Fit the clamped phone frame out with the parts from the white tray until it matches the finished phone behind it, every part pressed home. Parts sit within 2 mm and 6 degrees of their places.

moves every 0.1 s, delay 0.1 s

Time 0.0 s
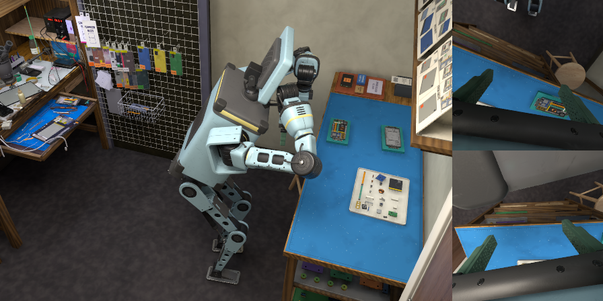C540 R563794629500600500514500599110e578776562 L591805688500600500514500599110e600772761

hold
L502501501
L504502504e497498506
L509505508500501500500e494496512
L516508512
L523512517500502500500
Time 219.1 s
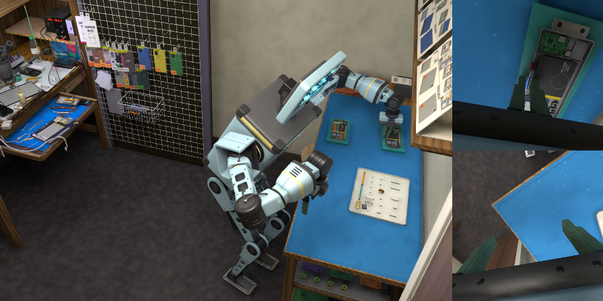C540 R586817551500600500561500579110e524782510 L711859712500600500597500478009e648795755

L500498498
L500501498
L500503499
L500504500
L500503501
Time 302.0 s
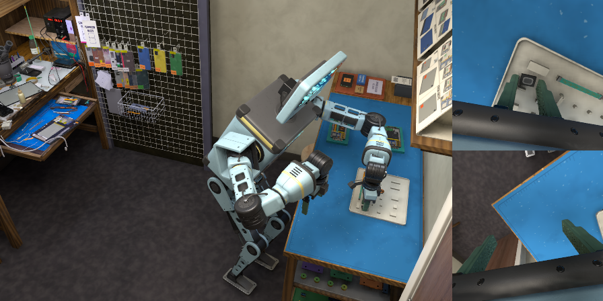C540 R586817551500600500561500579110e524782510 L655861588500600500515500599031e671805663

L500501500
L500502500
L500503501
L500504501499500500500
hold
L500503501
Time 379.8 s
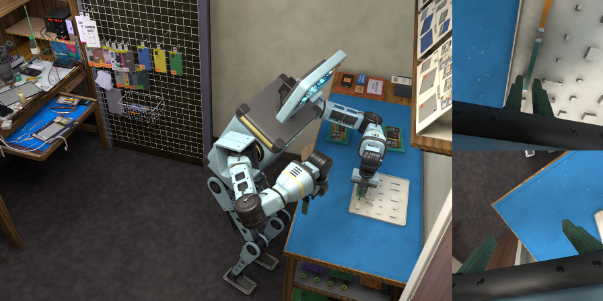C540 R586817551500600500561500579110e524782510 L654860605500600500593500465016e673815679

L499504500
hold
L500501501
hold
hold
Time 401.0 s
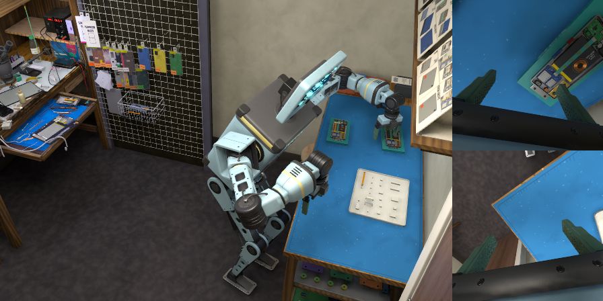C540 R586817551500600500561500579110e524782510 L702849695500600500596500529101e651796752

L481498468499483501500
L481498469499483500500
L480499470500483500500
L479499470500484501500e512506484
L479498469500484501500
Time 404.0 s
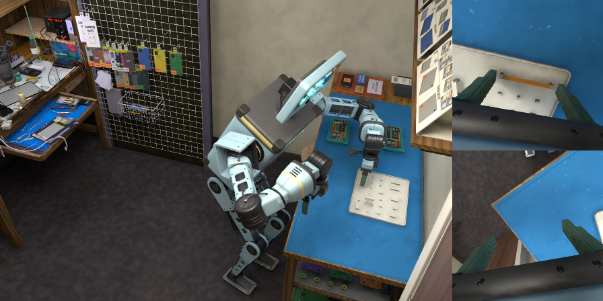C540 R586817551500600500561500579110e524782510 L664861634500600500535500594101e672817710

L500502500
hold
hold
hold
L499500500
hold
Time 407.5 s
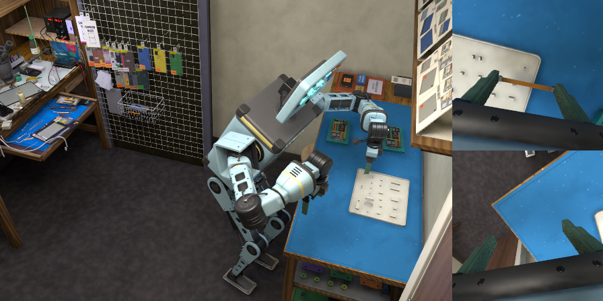C540 R586817551500600500561500579110e524782510 L672852647500600500533500594093e669811723

L530500542
L530501542500498500500
L530503544500497500500
L529502544500497500500
L528501543500498500500
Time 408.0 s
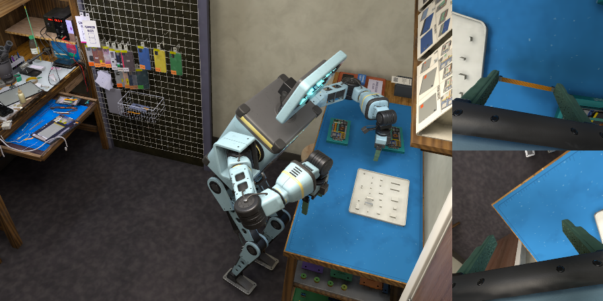C540 R586817551500600500561500579110e524782510 L688853670500600500529500596093e660803742

L528501543501498499500
L529502544501497499500
L528501544500497500500
L527501544500498500500
L527499542500498499500
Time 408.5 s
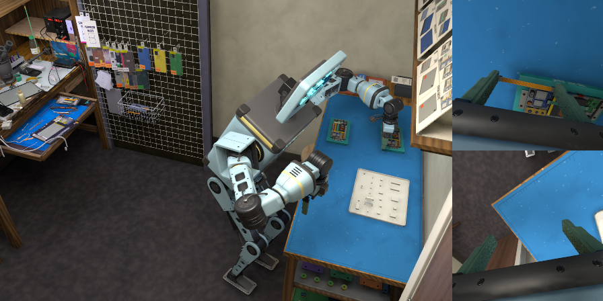C540 R586817551500600500561500579110e524782510 L703853694500600500524500597093e651797752

L526499538
L521504531
L515510523
L508510512
L502508504
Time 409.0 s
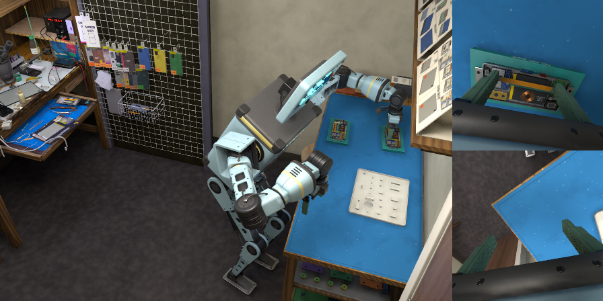C540 R586817551500600500561500579110e524782510 L714855713501600499523500597093e649795754

L499505500
L499503500
hold
hold
hold
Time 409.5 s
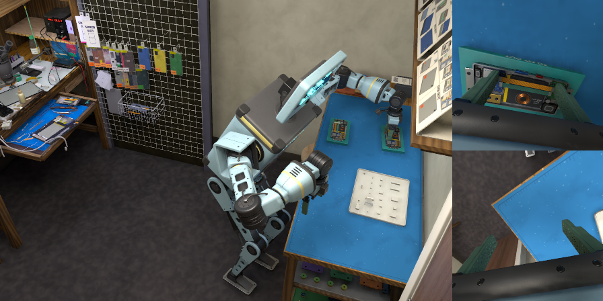C540 R586817551500600500561500579110e524782510 L715858714501600500522500597093e649795754

L500500500
L501501500
L501502501
L501502500
L501501500
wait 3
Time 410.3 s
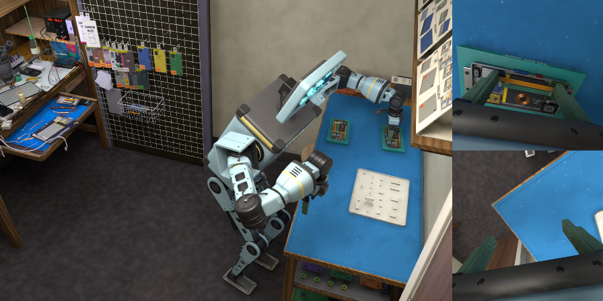C540 R586817551500600500561500579110e524782510 L715858714501600500522500597093e649796754

hold
L499501500
hold
hold
L500501500
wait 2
L500500500500500500514
L500500500500500500505
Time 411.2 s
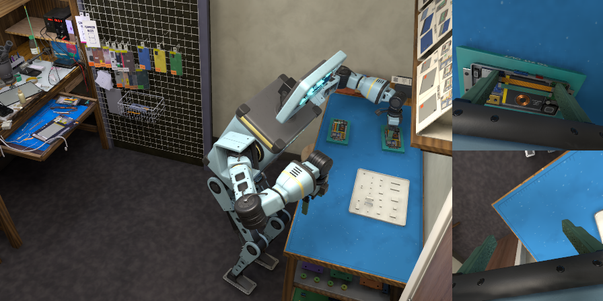C540 R586817551500600500561500579110e524782510 L715859714501600500522500597093e649796754

hold
hold
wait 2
L500499500
L500498500
L500497500500500500481
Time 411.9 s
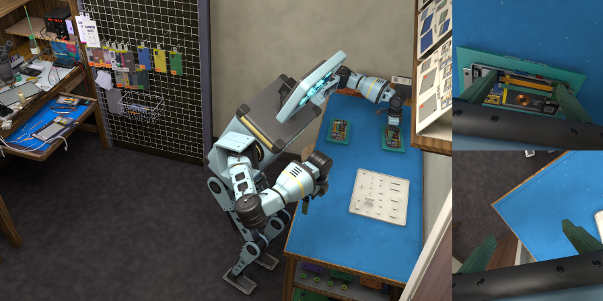C540 R586817551500600500561500579110e524782510 L715859714501600500522500597098e649796754

L500497500
L501498500
hold
L501501500
L500502500
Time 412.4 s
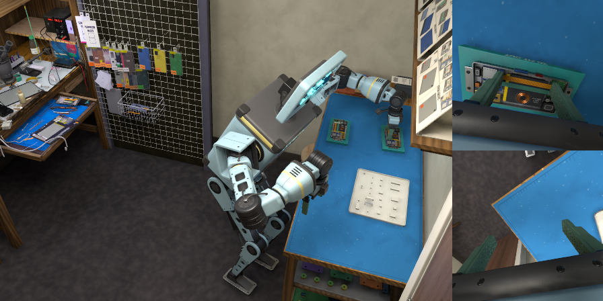C540 R586817551500600500561500579110e524782510 L715858714501600500522500597079e649796754

L500502500
hold
L500501500
hold
L499502500
L499502501
L499503501
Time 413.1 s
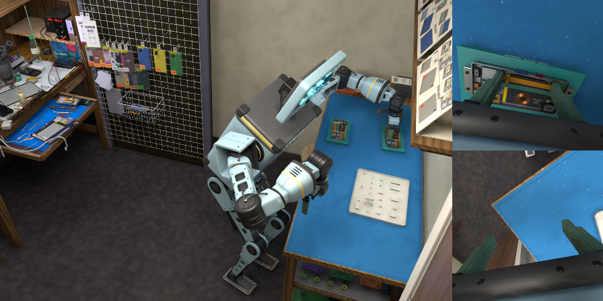C540 R586817551500600500561500579110e524782510 L715858714501600500522500597079e649796754

hold
L499504501500500501500
L499504500
L499505500
hold
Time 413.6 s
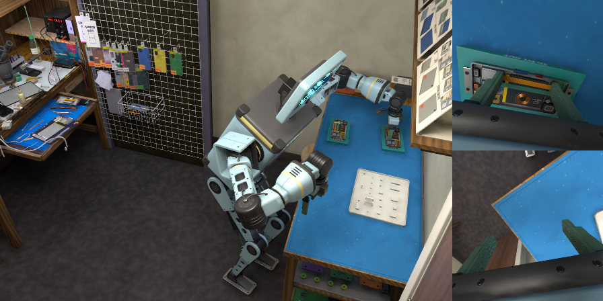C540 R586817551500600500561500579110e524782510 L715858714501600500523500597079e649796754

L499506500
L499507500
L501501500500500500500
L500500500500500501500
hold
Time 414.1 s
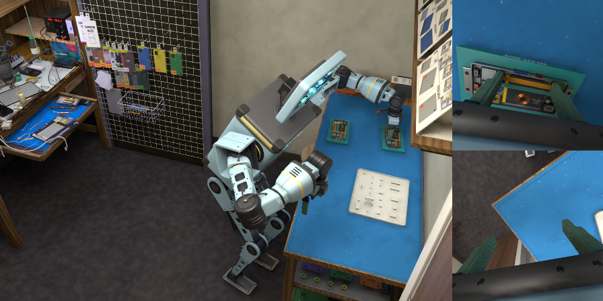C540 R586817551500600500561500579110e524782510 L715858714502600500523500597079e649796754

hold
hold
hold
L500497501
L499492500
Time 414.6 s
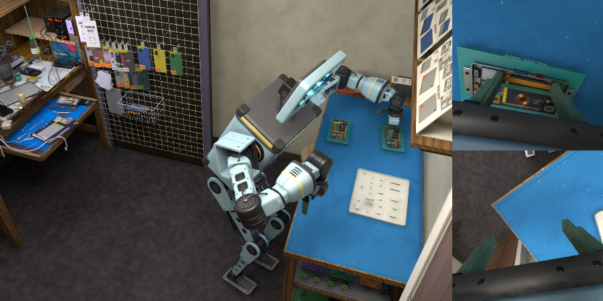C540 R586817551500600500561500579110e524782510 L715858714501600500523500597079e649796754

L498484497
L496480491500500500460
L490485478500500500460
L483494466500501500460
L480498458500502500461
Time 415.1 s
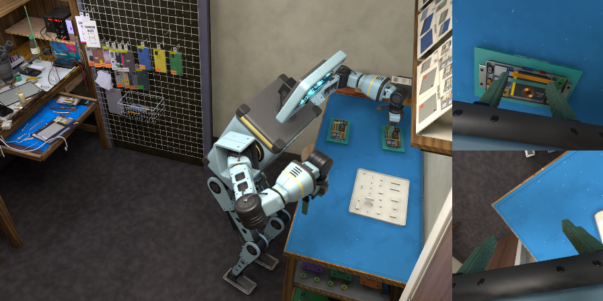C540 R586817551500600500561500579110e524782510 L713851709501600500523500597056e649795754

L480498455
L480498454500501501500
L479498453500502501500
L479497454500502500500
L479497454500502500500
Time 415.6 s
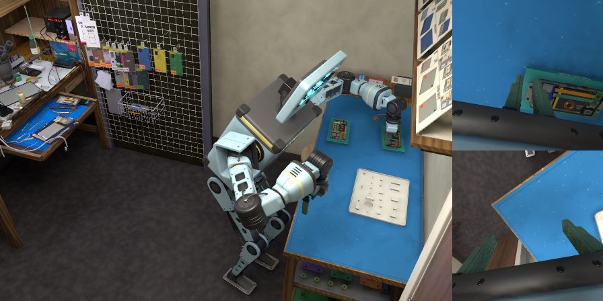C540 R586817551500600500561500579110e524782510 L702850686500600500526500597017e656801747

L479497455e517512474
L479498455500502500500
L479498455
L479499455500502501500
L480498455
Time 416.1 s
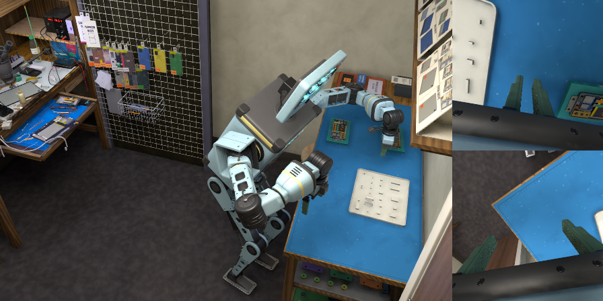C540 R586817551500600500561500579110e524782510 L691849661501600500529499596017e665809732

L479499454499502500500e514508461
L480499455499502500500e513499462
L481499456
L480497455500501500500e511493459
L479497455500502500500e509490458
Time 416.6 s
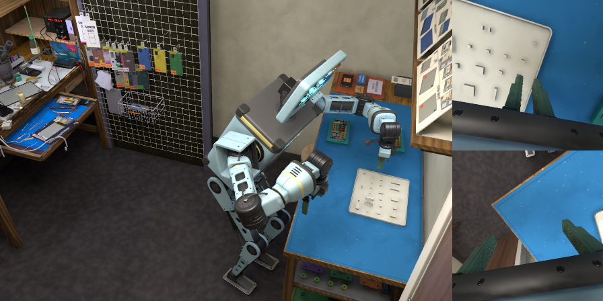C540 R586817551500600500561500579110e524782510 L681848637500600500531500595017e673812711

L479496456500502500500e506488459
L479499456500502501500
L478503457e500498457
L478508458499501500500
L481512459
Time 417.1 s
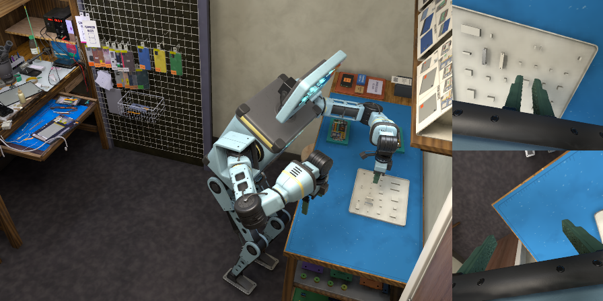C540 R586817551500600500561500579110e524782510 L670847613500600501534500594017e676808688

L484517462
L489520470
L494521480
L497517490
L499510497
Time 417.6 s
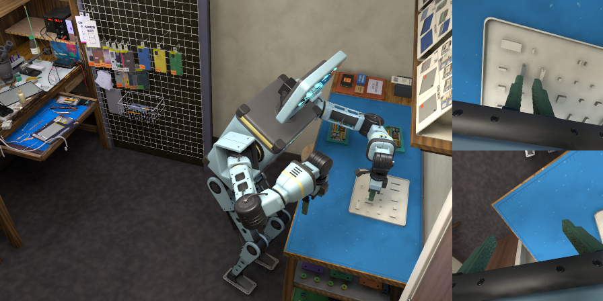C540 R586817551500600500561500579110e524782510 L662856595500600500535500594017e672813671

L500505500
hold
hold
hold
L499500498501501500500
L497502497
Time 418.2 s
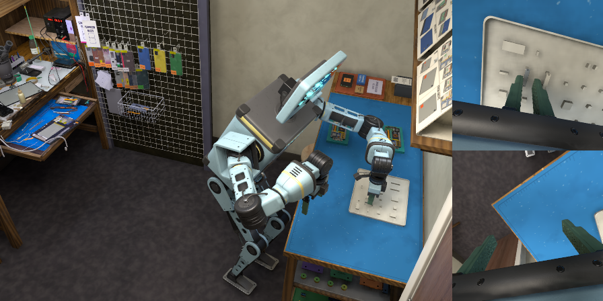C540 R586817551500600500561500579110e524782510 L662859594500600500535500594017e672814670

L497503497
L498503498
L499503499
L500503500
L500503500
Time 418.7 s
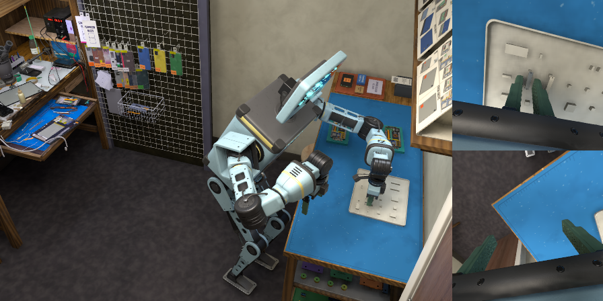C540 R586817551500600500561500579110e524782510 L661861593500600500535500593017e671815669

hold
hold
hold
L500501500
L500501501
L500501501
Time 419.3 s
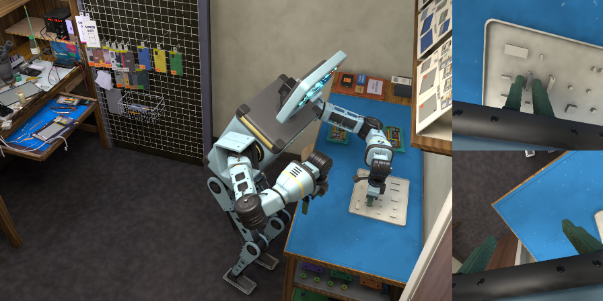C540 R586817551500600500561500579110e524782510 L661862593500600500535500593017e671815669

hold
hold
hold
L500500501
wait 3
L500500500500500500497
L500500500500500500508
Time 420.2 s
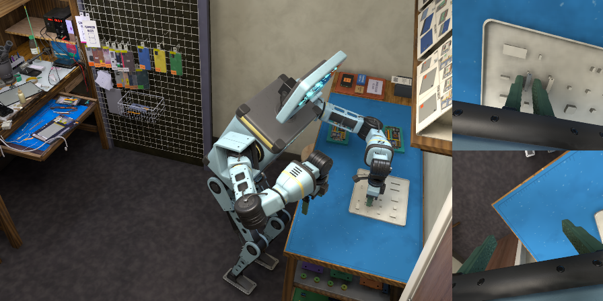C540 R586817551500600500561500579110e524782510 L661862593500600500535500593017e671815669

hold
L500500500500500500497
hold
L500500500500500500497
hold
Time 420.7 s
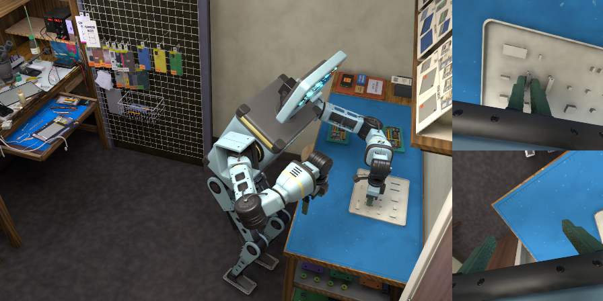C540 R586817551500600500561500579110e524782510 L661862593500600500535500593007e671815669

L500500500500500500497
hold
hold
L500500500500500500508
hold
hold
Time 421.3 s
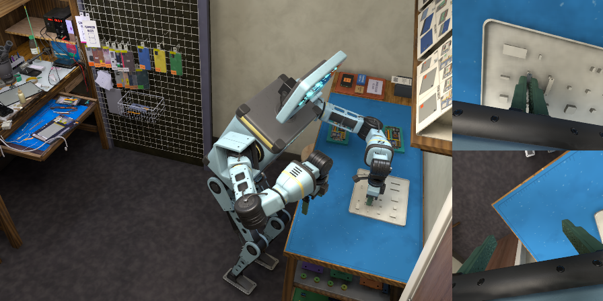C540 R586817551500600500561500579110e524782510 L661862593500600500535500593006e671815669

hold
L500500500500500500508
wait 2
L500496500
L500492500
L500483501
L501477506e504486505
L508480519
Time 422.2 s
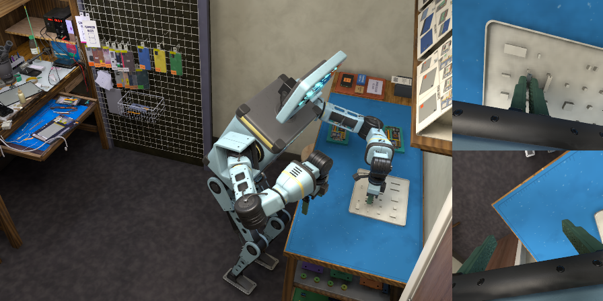C540 R586817551500600500561500579110e524782510 L661858594500600500536500593007e672814669

L517489532500499500500
L522495540500498500500
L524497542500498500500
L524499542500498500500
L524501542
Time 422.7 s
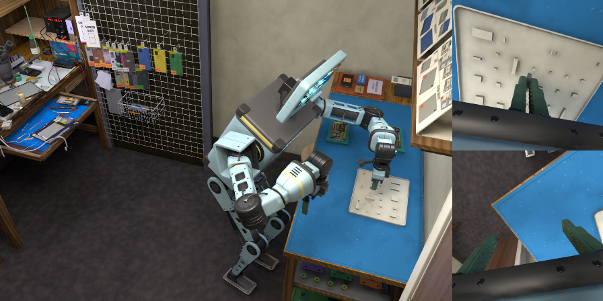C540 R586817551500600500561500579110e524782510 L670852610500600500534500594007e675810686

L524501544501498500500e499494545
L523500546
L523500547500498500500
L523500546500498500500
L522499545500498500500
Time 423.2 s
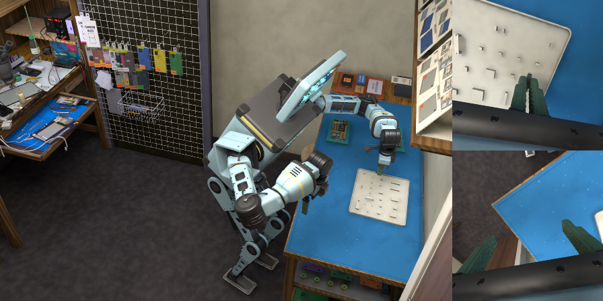C540 R586817551500600500561500579110e524782510 L682852634501600500530500595007e674808710

L521498544500498500500
L521500545501498500500
L523502545501498500500
L523502545500498500500
L521502545500498500500
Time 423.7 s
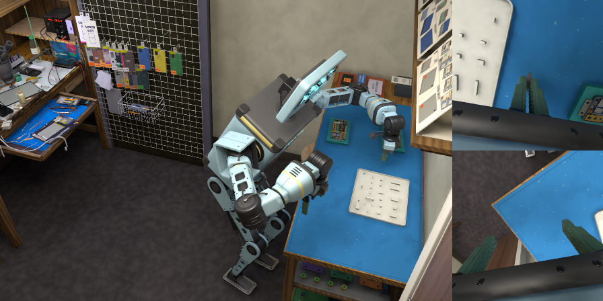C540 R586817551500600500561500579110e524782510 L694852659500600500527500596007e667805731

L522501545500498500500
L523501546500498500500
L522501545500498500500
L520501544
L520500543
